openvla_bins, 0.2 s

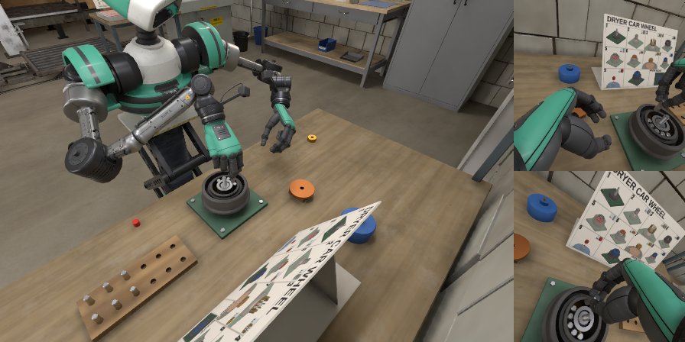R -65 -1 681, 0 74 67, 49 59 -65, 2, tips 15 37 124, 24 53 125, 6 54 125, -10 42 56, -22 41 51. L 39 -80 793, -54 84 7, -69 -49 53, 28, tips 15 -25 124, 24 -68 125, 6 -68 125, -10 -41 66, -22 -40 60. Base. Camera 1471, 0 -74 -68

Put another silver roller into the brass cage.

130 134 135 128 128 128 0 128 125 129 128 130 128 128 129 129 128 129 127 128 128 128 128 128 128 128 128 128 75 128 128 128 128 128 128 128 128 128 128 128 128 128 128 128 128 128 128
